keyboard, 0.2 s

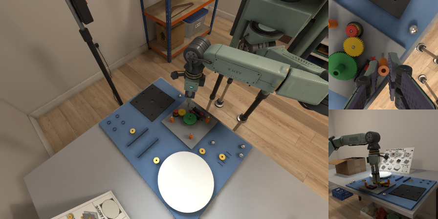R 90 563 408, 0 100 0, 23 0 97, 14. Base. Camera 666, -4 85 52, 100 4 0

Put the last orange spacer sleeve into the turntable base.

> a1 f12 s1 x5
